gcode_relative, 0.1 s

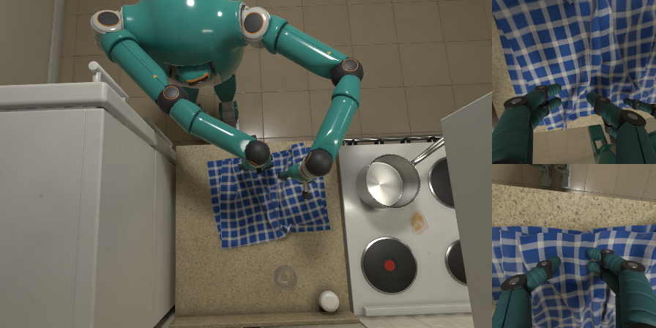R 475 220 39, -3 1 -100, -15 99 1, 39, tips 0 -28 145, 12 27 146, -12 27 147. L 534 341 95, 2 -16 -99, -5 -99 16, 37, tips 0 27 145, 12 -26 147, -12 -26 147. Camera 684 184 1152, -19 0 -98, 4 100 -1

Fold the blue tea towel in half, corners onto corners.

T1 G91 G1 X-1.2 Y4.3 Z-1.1 A0.1 B-0.9 C-0.2 S40.1
T2 G91 G1 X22.0 Y-8.6 Z-1.7 A1.9 B-1.3 C2.6 S36.5
